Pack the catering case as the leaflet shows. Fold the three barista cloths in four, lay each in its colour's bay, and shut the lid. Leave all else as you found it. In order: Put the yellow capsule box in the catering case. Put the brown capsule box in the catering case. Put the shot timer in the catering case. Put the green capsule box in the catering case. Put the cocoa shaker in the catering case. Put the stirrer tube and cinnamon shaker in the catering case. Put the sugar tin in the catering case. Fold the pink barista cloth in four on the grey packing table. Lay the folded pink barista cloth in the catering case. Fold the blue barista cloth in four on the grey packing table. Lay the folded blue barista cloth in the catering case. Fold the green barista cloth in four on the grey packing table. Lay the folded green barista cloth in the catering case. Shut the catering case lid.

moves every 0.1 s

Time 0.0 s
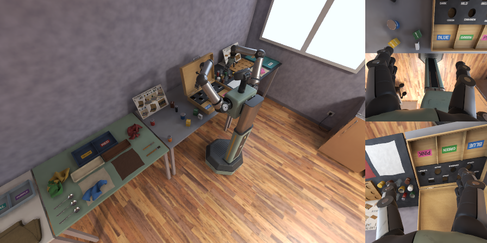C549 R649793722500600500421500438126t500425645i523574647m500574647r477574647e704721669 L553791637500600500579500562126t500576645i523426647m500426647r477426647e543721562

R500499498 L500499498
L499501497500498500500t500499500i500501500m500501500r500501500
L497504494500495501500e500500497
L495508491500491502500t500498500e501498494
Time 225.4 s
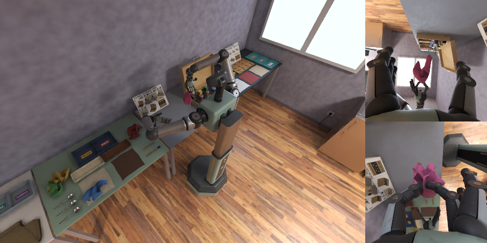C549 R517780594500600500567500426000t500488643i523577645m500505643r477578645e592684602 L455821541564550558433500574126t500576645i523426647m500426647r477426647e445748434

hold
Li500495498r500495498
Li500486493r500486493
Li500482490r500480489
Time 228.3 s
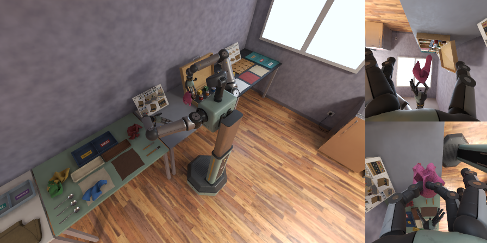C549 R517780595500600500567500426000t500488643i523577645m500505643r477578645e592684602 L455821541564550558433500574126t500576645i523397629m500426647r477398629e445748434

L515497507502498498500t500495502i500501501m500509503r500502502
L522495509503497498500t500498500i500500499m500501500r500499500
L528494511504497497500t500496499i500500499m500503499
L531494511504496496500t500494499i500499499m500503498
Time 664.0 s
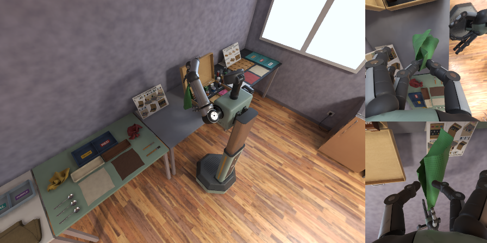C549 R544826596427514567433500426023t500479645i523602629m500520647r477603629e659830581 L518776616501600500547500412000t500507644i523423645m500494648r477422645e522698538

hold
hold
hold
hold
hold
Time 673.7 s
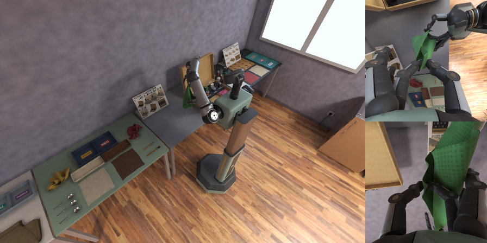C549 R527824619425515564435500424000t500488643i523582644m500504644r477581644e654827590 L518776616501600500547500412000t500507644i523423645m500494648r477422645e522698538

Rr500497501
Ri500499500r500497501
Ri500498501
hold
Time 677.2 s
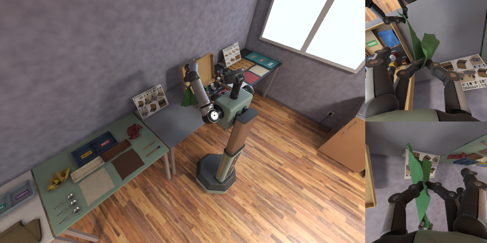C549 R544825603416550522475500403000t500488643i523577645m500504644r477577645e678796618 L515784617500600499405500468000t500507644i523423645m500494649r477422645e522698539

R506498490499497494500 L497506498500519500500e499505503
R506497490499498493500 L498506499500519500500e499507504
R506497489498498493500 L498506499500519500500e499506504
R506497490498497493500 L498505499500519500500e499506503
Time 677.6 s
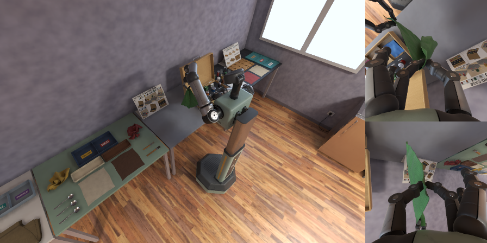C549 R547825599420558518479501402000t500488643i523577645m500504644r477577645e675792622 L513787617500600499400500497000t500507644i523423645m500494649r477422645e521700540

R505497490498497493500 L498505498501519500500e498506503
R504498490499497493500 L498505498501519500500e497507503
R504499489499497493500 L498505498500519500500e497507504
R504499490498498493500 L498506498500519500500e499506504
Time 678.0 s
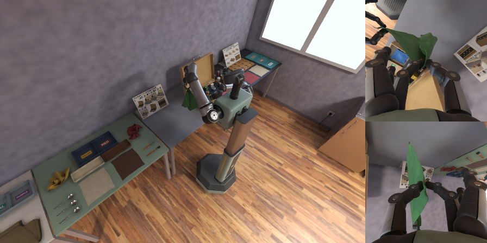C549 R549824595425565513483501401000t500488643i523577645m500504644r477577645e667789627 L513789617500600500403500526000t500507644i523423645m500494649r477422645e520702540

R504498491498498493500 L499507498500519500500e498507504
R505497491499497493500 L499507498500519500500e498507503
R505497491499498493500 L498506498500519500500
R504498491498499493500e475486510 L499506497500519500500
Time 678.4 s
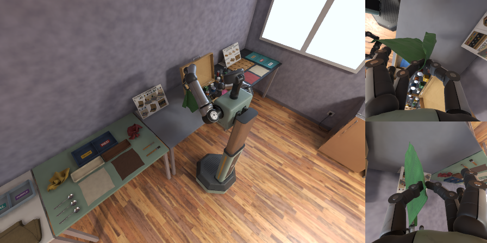C549 R551823592432572510486500401000t500488643i523577645m500504644r477577645e657784631 L512793617500600499415500553000t500507644i523423645m500494649r477422645e519704541

R502497491498500493500e472482510 L500505497501519500500e497506502
R502497491498502493500e468481509 L499506496501519500500e495507502
R501496491498503493500e467478508 L498507497500519500500e497507503
R500495491499503493500e468474507 L499507497500519500500e499507504
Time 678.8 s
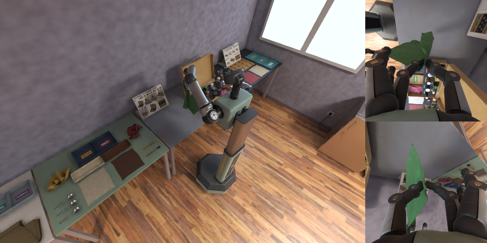C549 R552823589439579509484499401000t500488643i523577645m500504644r477577645e645776635 L511796617500600500434500575000t500507644i523423645m500494649r477422645e517705541

R500495491499503493500e469467507 L500506498500518500500
R502495491498503492500e472462506 L500505498500518500500e500505503
R502494490498503493500e474463504 L499504497500519500500e498507503
R501494491498503493500e476467501 L499505496500519500500e498506502
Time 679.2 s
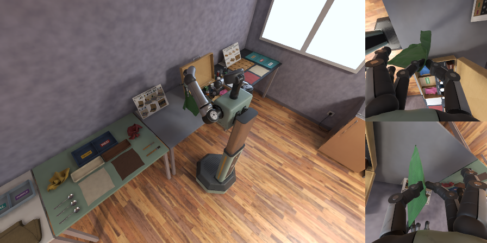C549 R553821586448585509480498402000t500488643i523577645m500504644r477577645e632761637 L511798617500600500458500591000t500507644i523423645m500494649r477422645e516706541

R500494491498502493500e477469499 L499505497501519500500e497506502
R500494490499502493500e478472497 L500506498501519500500e498507503
R499493490499503493500e479475495 L500506498500518500500e500505503
R499494491498503493500e481479494 L500506497500518500500e500505503
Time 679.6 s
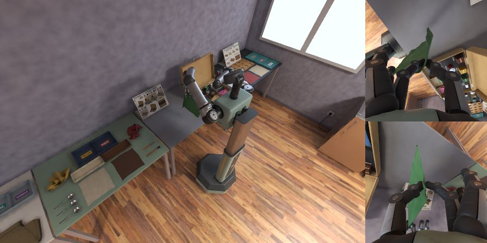C549 R553818583458590510475499403000t500488643i523577645m500504644r477577645e621748635 L511801616500600500485500599000t500507644i523423645m500494649r477422645e515708541

R498494491498503493500e484481494 L500506497500519500500e498506503
R498494491498503493500e484482493 L500506498500519500500e499506503
R498493491498503493500e485484493 L501505498500519500500e498507503
R498493490498502493500e486485493 L501506497500519500500e498507503
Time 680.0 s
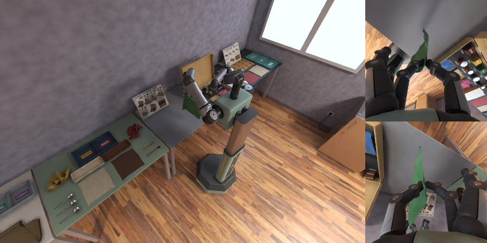C549 R553816579468594509471499404000t500488643i523577645m500504644r477577645e614739632 L511804616500600500515500599000t500507644i523423645m500494649r477422645e514710541

R497493490498502494500e487484492 L500505498500518500500
R497493491499503494500e487484492 L500506498500518500500e500505503
R498494492499503494500e489486492 L501505498501516500500e498507502
R498495493499502495500e492487493 L501504498501513500500e498506502
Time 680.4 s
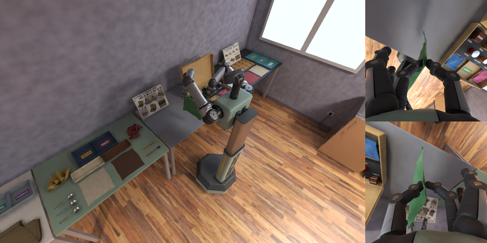C549 R552814576477597508467500406000t500488643i523577645m500504644r477577645e608732628 L510807616500600500540500592000t500507644i523423645m500494649r477422645e513711541

R499496495499501496500e495488495 L501503498500510500500
R499497497499501498500e498490497 L501502498500507500500
R501499498
hold
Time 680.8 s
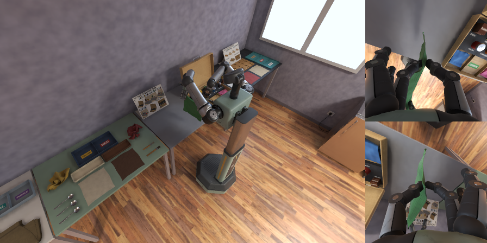C549 R551813575481598507466500406000t500488643i523577645m500504644r477577645e606728626 L511808616500600500550499587000t500507644i523423645m500494649r477422645e512711541

hold
hold
hold
hold
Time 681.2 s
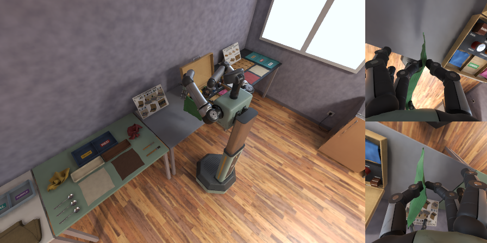C549 R551813575481598507466500406000t500488643i523577645m500504644r477577645e606728626 L511808616500600500550499587000t500507644i523423645m500494649r477422645e512711541

hold
hold
hold
hold
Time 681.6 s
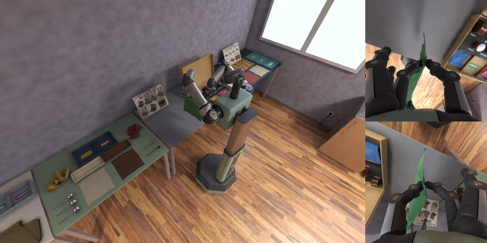C549 R551813575481598507466500406000t500488643i523577645m500504644r477577645e606728626 L511808616500600500550499587000t500507644i523423645m500494649r477422645e512711541

hold
hold
hold
hold
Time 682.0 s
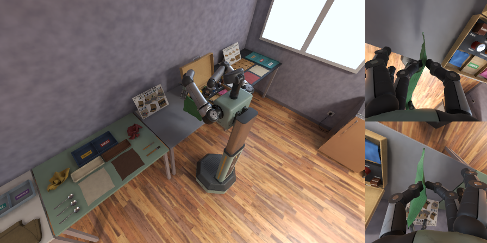C549 R551813575481598507466500406000t500488643i523577645m500504644r477577645e606728626 L511808616500600501550499587000t500507644i523423645m500494649r477422645e512711541

hold
hold
hold
L501500498500501501500
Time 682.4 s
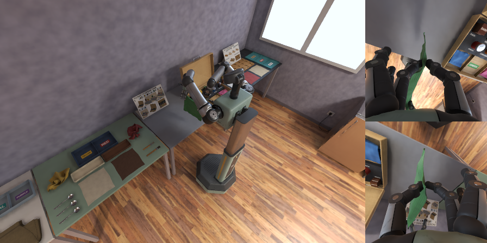C549 R551813575481598507466500406000t500488643i523577645m500504644r477577645e606728626 L511808616500600500550499587000t500507644i523423645m500494649r477422645e512711541

R501502498500502500500e499498498 L501503498500502501500
R501506497500503499500e497496497 L502507498500502500500
R502510496500504499500e495494495 L502513497500503500500
R501513495500506500500e493492494 L502517497500505500500e495514504
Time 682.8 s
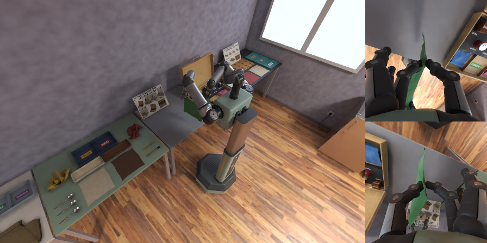C549 R552815574482598508462500408000t500488643i523577645m500504644r477577645e605726625 L511812615500600500553500585000t500507644i523423645m500494649r477422645e512713542

R502514494500507499500e492492492 L503518497500505500500e494518505
R502514494499507499500e492492492 L503517498500505500500
R502514495499507499500e492493492 L503518498500505500500
R503514495500506500500e491500494 L503518498501505500500
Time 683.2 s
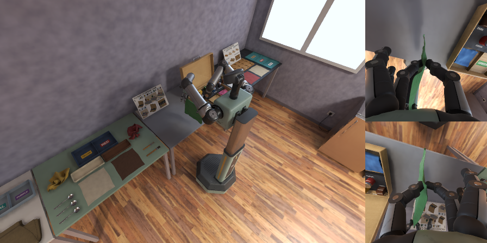C549 R552822572484598509452500412000t500488643i523577645m500504644r477577645e601722621 L512820615500600500559500581000t500507644i523423645m500494649r477422645e510718543

R503514495500506500500 L503519497501505500500
R503514495499507499500m500476485 L503517498500505500500
R503513496499506499500 L503516498500504500500
R503511497500504500500 L502514498500503500500e498514504
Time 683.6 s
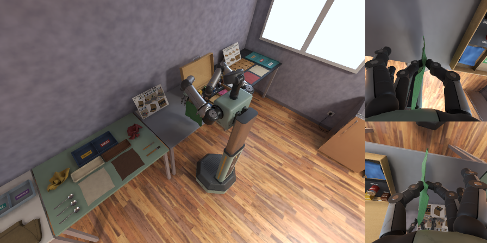C549 R553829571486599510444500417000t500488643i523577645m500504644r477577645e597726619 L513828614500600500565500576000t500507644i523423645m500494649r477422645e509722545

R502507497500503500500 L501510499501503501500e497514503
R502504496500502500500 L501506499e499511503
L501501499500501500500e500507503
R501499498500501500500 Le501504503
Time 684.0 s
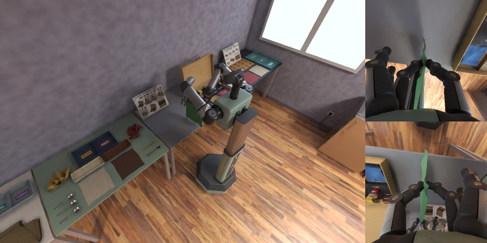C549 R553831570486598510441500419000t500488643i523577645m500504644r477577645e595727619 L514831614500600500567500574000t500507644i523423645m500494649r477422645e508726545

hold
hold
hold
hold
hold
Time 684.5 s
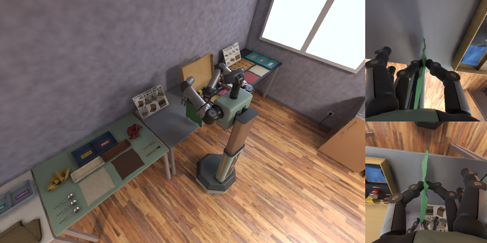C549 R553831570486598510441500420000t500488643i523577645m500504644r477577645e595727619 L514831614500600500567500574000t500507644i523423645m500494649r477422645e508726545

hold
R501502499 L500502499
R501506499 L500506499
R501511497 L501510499
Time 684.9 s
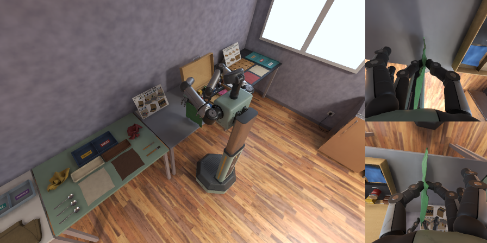C549 R553833570486598510441500420000t500488643i523577645m500504644r477577645e595728619 L514833614500600500567500574000t500507644i523423645m500494649r477422645e508727545

R500514496 L501513498
R499513497 L499513497
R499511497t500517492 L498512497
R498510496 L498511497
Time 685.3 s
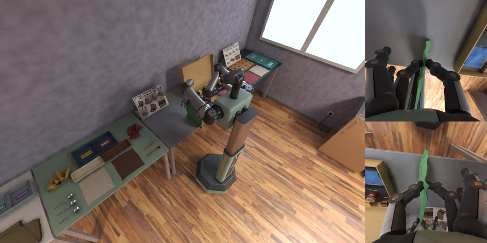C549 R552839569486599510441500420000t500489643i523577645m500504644r477577645e592733618 L513840613500600500567500574000t500507644i523423645m500494649r477422645e507731546

R497510495 L498511496
R496510495 L496510495e495513499
R495510495 L495509494e493514498
R494509494 L494509494
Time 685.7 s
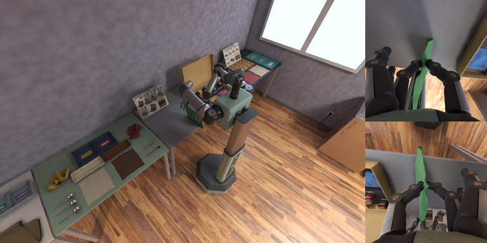C549 R550843567486599510441500420000t500489643i523577645m500504644r477577645e590737617 L511844612500600500567500574000t500507644i523423645m500494649r477422645e505735545

R495509493 L494509494
R495510492 L495509493
R495510492 L495508493
R494510492 L493509493
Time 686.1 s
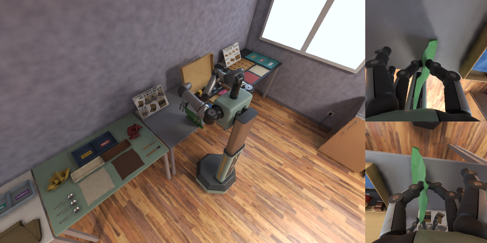C549 R547848565486599510441500419000t500489643i523577645m500504644r477577645e586740614 L508849609500600500567500574000t500507644i523423645m500494649r477422645e502738544

R494511492 L492510493
R493510492 L492510491e494512496
R492510491e491506491 L492510490e490515493
R492510489 L490509490
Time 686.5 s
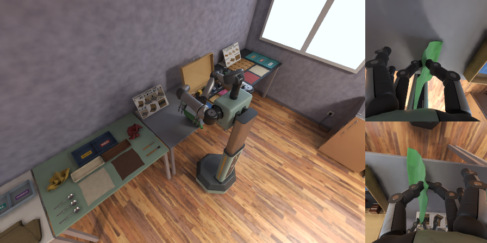C549 R544853561486599510441500419000t500489643i523577645m500504644r477577645e582744610 L504853605500600500567500574000t500507644i523423645m500494649r477422645e499742541

R491509489 L490509491
R492511490 L490511490
R491511490 L491510491
R492510491 L491509491
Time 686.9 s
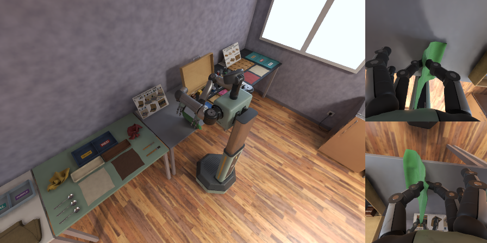C549 R539858557486599510441500420000t500489643i523577645m500504644r477577645e578748605 L500858601500600500567500574000t500507644i523423645m500494649r477422645e495744538

R492509490 L491509490
R491509490 L491510490e493511494
R491509489 L489511489e492515492
R491509489 L488511490e494514492
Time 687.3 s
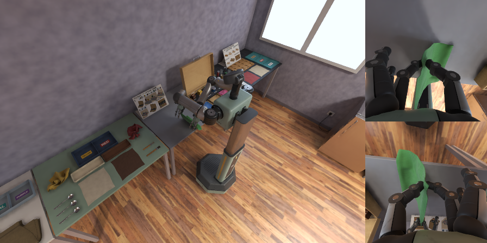C549 R535862553486599510441500419000t500489643i523577645m500504644r477577645e575752600 L495863597500600500567500574000t500507644i523423645m500494649r477422645e492748535

R490509489 L489510490
R489510489e495517490 L490511490
R489511490e498523493 L490510490
R491510491e498518493 L492508492
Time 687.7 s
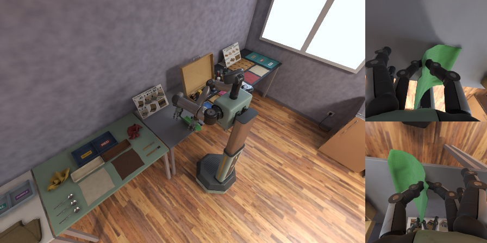C549 R529867548487599510441500420000t500489643i523577645m500504644r477577645e572759596 L490868593500600500567500574000t500507644i523423645m500494649r477422645e489752531

R494508493e497511492 L494506493
R496506494e498510495 L495505494
R498502496e500509498 L497502496
R500500497e501506500 L500501498
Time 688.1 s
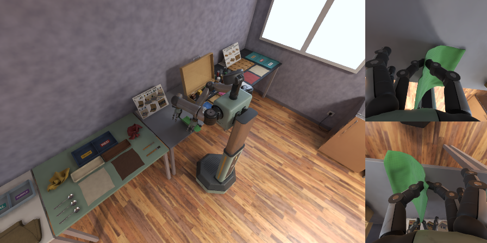C549 R527869546486599510441500419000t500489643i523577645m500504644r477577645e571763593 L487870590500600500567500574000t500507644i523423645m500494649r477422645e488753530

L501499500
R502500500
hold
hold
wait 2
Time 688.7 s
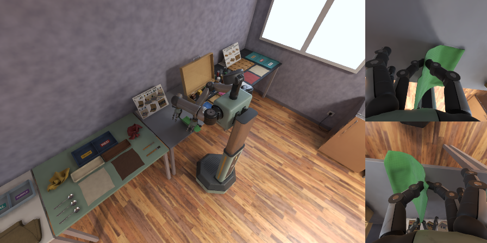C549 R527870546486599510441500419000t500489643i523577645m500504644r477577645e571763593 L487870590500600500567500574000t500507644i523423645m500494649r477422645e488753529

R506495503 L506495503
R511490507 L510490506
R515486511 L514485511
R518484513 L516482514
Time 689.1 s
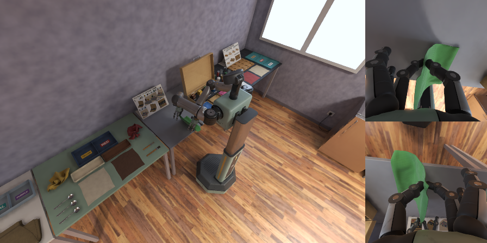C549 R531865550486598510441500419000t500489643i523577645m500504644r477577645e573761597 L492866594500600500567500574000t500507644i523423645m500494649r477422645e489752531

R518482513 L517480515
R518482513 L517480515
R517481513 L516480513
R515479513e512482517 L516479512
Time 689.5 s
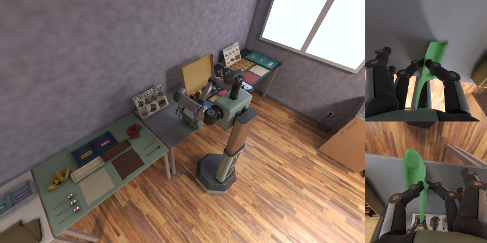C549 R538857556486598510441500419000t500489643i523577645m500504644r477577645e579756606 L498858600500600500567500574000t500507644i523423645m500494649r477422645e492747535

R515478513e510474514 L516480512
R515479513e510470512 L514479512e507496508
R515478512e512474512 L513477512e511488510
R514476511500500499500 L513476510
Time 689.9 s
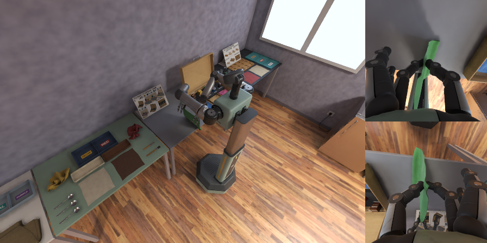C549 R544848562486598510441500419000t500489643i523577645m500504644r477577645e583744611 L504848606500600500567500574000t500507644i523423645m500494649r477422645e496743539

R513474510 L514474510
R514474510 L514475509
R514476509e515474509 L513476509
R513480509e514470505 L513478509
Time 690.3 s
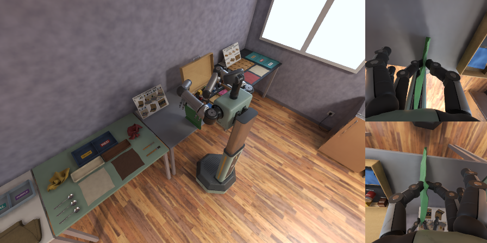C549 R550837567486599510441500419000t500489643i523577645m500504644r477577645e589735616 L510838610500600500567500574000t500507644i523423645m500494649r477422645e500737541

R513484509e515477507 L514482510
R514488510 L514489511
R515492511 L515493513
R517494512 L516495514
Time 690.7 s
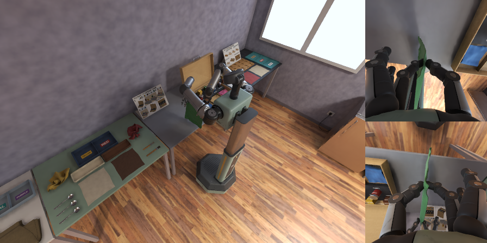C549 R555833572486599510441500419000t500489643i523577645m500504644r477577645e596728619 L516833616500600500567500574000t500507644i523423645m500494649r477422645e506734546

R517496512 L517496514
R517497512 L517497513
R516498510 L515497511
R513499508 L512497509
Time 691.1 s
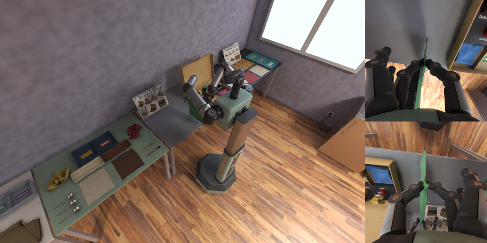C549 R562832578486599510441500419000t500489643i523577645m500504644r477577645e604727625 L523832622500600500567500574000t500507644i523423645m500494649r477422645e513735551

R509499506 L508498506
R506498504 L505499503
hold
hold
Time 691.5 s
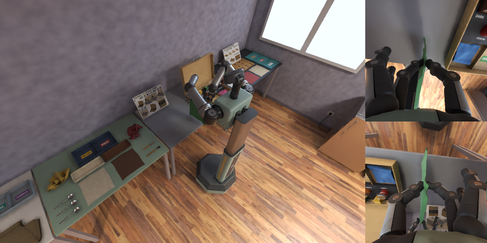C549 R564831580486599510441500419000t500489643i523577645m500504644r477577645e608727627 L525832624500600500567500574000t500507644i523423645m500494649r477422645e517736553

L499499498
hold
hold
hold
